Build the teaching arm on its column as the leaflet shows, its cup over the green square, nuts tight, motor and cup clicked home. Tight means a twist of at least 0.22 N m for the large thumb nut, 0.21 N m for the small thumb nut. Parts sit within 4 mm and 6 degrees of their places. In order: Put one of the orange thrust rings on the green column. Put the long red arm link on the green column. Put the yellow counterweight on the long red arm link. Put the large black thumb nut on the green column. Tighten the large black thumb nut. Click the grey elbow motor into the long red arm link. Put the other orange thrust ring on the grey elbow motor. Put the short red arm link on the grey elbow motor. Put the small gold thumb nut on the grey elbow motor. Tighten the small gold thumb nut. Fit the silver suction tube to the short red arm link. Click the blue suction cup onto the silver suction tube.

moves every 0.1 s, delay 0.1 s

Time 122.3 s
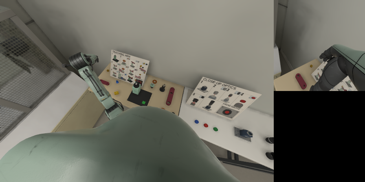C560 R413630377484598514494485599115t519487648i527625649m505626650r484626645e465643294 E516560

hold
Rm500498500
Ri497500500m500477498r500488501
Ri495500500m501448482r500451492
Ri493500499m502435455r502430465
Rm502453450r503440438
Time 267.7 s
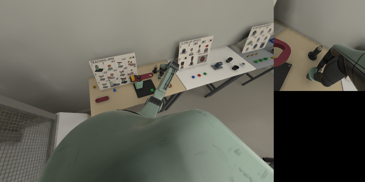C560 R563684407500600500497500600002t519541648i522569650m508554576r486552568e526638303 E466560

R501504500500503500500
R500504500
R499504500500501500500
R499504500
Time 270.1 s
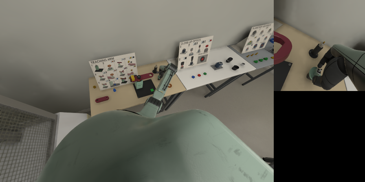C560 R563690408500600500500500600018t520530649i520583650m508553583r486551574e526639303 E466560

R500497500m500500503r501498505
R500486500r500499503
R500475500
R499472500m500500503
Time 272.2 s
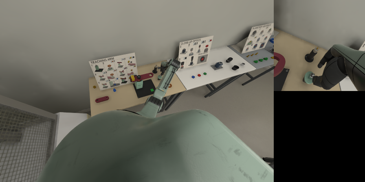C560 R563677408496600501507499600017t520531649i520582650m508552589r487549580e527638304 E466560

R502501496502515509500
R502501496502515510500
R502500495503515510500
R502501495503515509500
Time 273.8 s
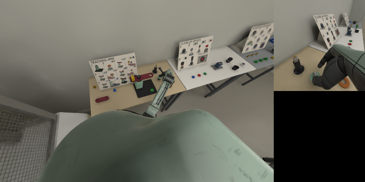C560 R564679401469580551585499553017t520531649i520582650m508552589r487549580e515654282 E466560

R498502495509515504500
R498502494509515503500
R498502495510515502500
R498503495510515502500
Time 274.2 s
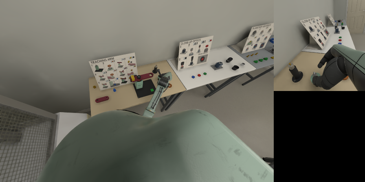C560 R563679400479571568595499531017t519531649i520582650m508552589r487549580e509658275 E466560

R498503496509515502500
R499503496509515503500
R498506497507512502500
R499511498504507501500
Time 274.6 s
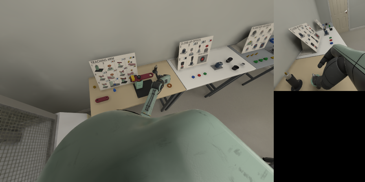C560 R563680398493560580600500509017t519531649i520582650m508552589r487549580e504660269 E466560

R500511499502503501500
hold
hold
R499500500
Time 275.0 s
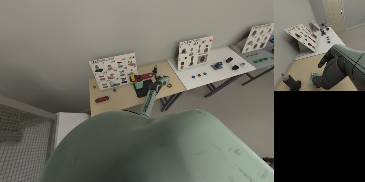C560 R563683398496558582600500505017t519531649i520582650m508552589r487549580e502661268 E466560

hold
R499504504
R499512512500501500500
R499516517
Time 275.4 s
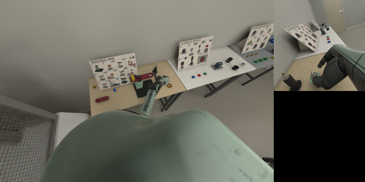C560 R563685399496558582600500505017t519531649i520582650m508552589r487549580e503660269 E466560

R499515518
R499511512
R499504505
hold
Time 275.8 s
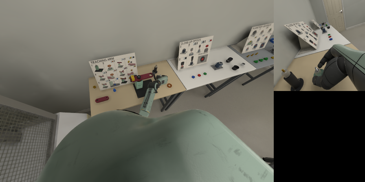C560 R563691405496558582600500504017t519531649i520582650m508552589r487549580e504659274 E466560

hold
Rt500503500i501495500
Rt500505500i501494500
Ri501494500
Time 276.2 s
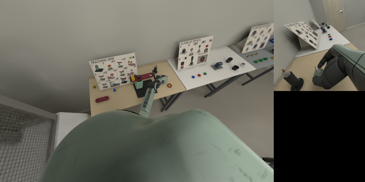C560 R563690406496558582600500504015t520532649i520580650m508552589r487549580e504658275 E466560

Rt500504500i501494500
Rt500504500i501494500
Rt500504500i501494500
Rt500504500i500494500
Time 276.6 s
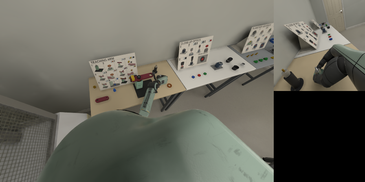C560 R563690406497558582600500504006t520537649i522573651m508552589r487549580e504658275 E466560

Rt500504500i500499500
Rt500505499i501493498
Rt501516495i503482493m500500497r500500497
Rt503526490i505472488m500500496r500500496
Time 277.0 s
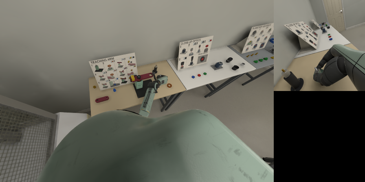C560 R563690406497558582600500504003t520540649i522571651m508552589r487549580e504658275 E466560

Rt503529488i505470486
Rt503529488i506470486m500500496r500500497
R500500500m500500496r500500497
Rt503528489i505469486m500500496r500500497
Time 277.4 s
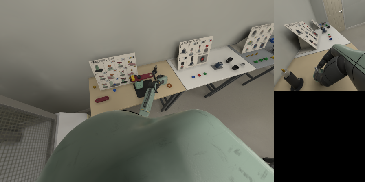C560 R563690406496558582600500504000t519541648i522570650m508552584r487549575e504658275 E466560

Rm500500496r500500497
Rm500500496r500501497
R500494499
R499482499m500501497r500501497
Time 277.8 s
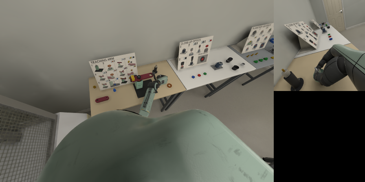C560 R563690406496558582600500504001t519541648i523569650m508553579r487549571e504658275 E466560

R499477499500496500500
R498482499500490500500
R499487498501486500500t507528489m500501499r500501498
R498487497501484500500
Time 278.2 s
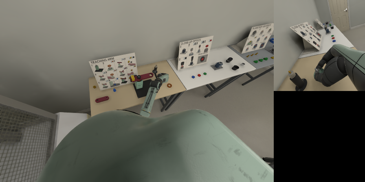C560 R562682405489558581599500514001t517542648i523569650m508554576r487550569e505659273 E466560

R497487497500483500500
R497487497500482500500
R497486497501482500500
R496485497501482500500
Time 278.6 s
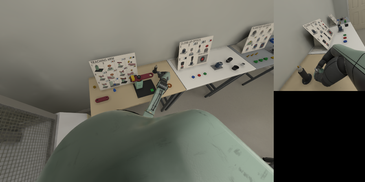C560 R559677404468558575592500539001t517542648i523569650m508554576r487551567e508659272 E466560

R496485497500482500500t508528489i504470486r500501500
R496486498500482500500
R496487498500481501500
R497486498500481501500
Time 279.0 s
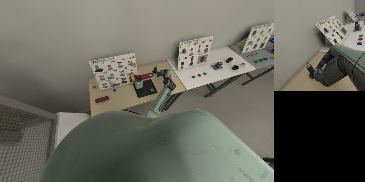C560 R556671402449558564578500562001t518541648i522569650m508554576r487552567e514657275 E466560

R497487498500481500500
R496487498500481500500
R496487498500482500500
R496487499499482500500
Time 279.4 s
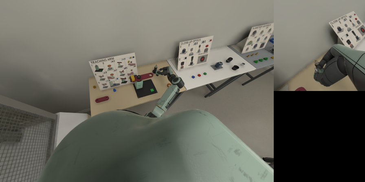C560 R554665401433557547557499582001t519541648i522569650m508554576r487552567e522652281 E466560

R496487499499482501500
R496487499500481501500
R495488499500481500500
R495487499499482500500
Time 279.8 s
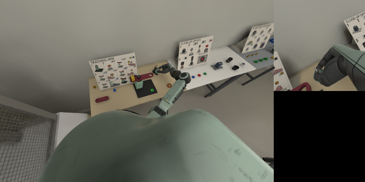C560 R551660399422557527532499595001t519541648i522569650m508554576r487552567e532645289 E466560

R495486499499482500500
R494485499499482500500
R493485499499482500500
R494486499500482500500
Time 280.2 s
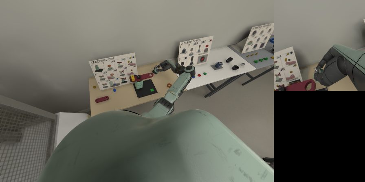C560 R548654398418557504505500600001t519541648i522569650m508554576r487552567e540634299 E466560

R494487500500482500500
R494489500500483500500t507529489
R495492500500485499500
R497499499500489499500
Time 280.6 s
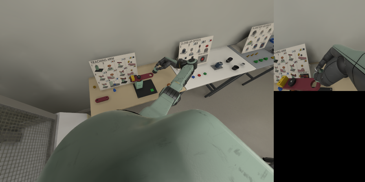C560 R546649397420557483479499598001t520541648i522569650m508554576r487552567e546619310 E466560

R497505499500494500500
hold
hold
R500500500500500499500
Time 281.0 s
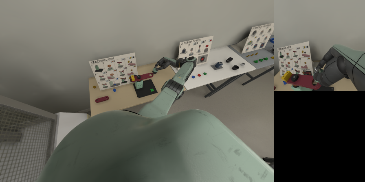C560 R545650396421557476471499596002t520541648i522569650m508554576r487552567e549609315 E466560

hold
R498500499
R491500497499500500500
R482501495
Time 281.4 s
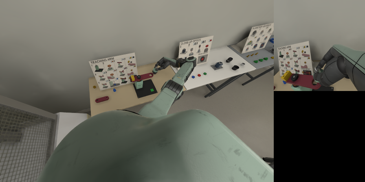C560 R544650396422558476471500596002t520541648i522569650m508554576r487552567e548610315 E466560

R478502494499500499500
R479502493
R487501495499499500500
hold
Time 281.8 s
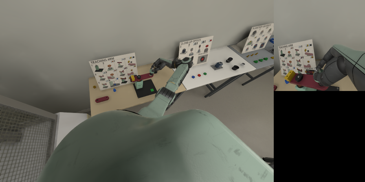C560 R536652394423558475471502596002t520541648i522569650m508554576r487552567e542622310 E466560

hold
R500499500
hold
hold
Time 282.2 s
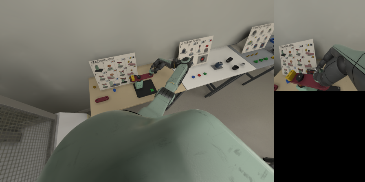C560 R535651393423558474470502595002t520541648i522569650m508554576r487552567e541623310 E466560

R500502500
R501504500
R501505500
R500505500
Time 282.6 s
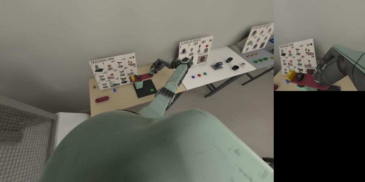C560 R535653393423558474470502595002t520541648i522569650m508554576r487552567e541623310 E466560

R499505500
R499505500
R500505499
R500505499
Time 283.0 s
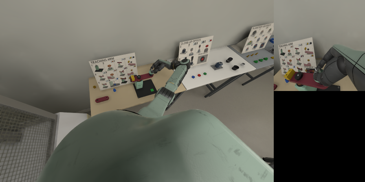C560 R535655394423558474470502595002t521541648i522569650m508554576r487552567e541622311 E466560

R500505500
R500505500
R500505500
R500505499
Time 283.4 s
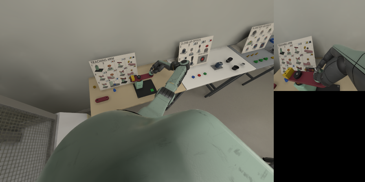C560 R535658394423558474470502595002t521541648i522569650m508554576r487552567e541622311 E466560

R500505499
R500506500
R500505500
R500505500
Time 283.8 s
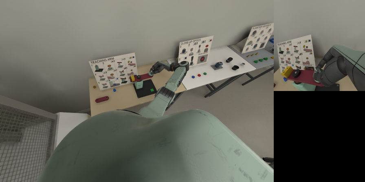C560 R535660394423558474470502595002t521541648i522569650m508554576r487552567e541622311 E466560

R500505499
R500504499
R500503500
hold
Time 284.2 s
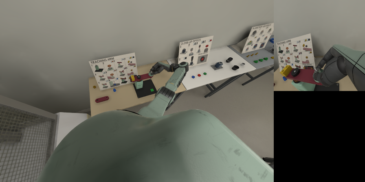C560 R535662394423558474470502595002t521541648i522569650m508554576r487552567e541622311 E466560

hold
R500503500
R499505500
R499507499t504529488i505471487
R499508499
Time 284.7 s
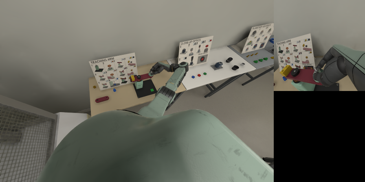C560 R535662394422558475470502595002t522541649i522569650m508554576r487552567e542621312 E466560

R499511500
R499513500
R499514500t501529488i506470486
R499515500
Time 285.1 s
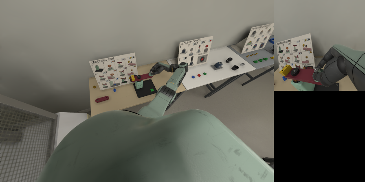C560 R536663394422558475470501595001t523541648i522569650m508554576r487552567e542620313 E466560

R498516500
hold
hold
R498511499
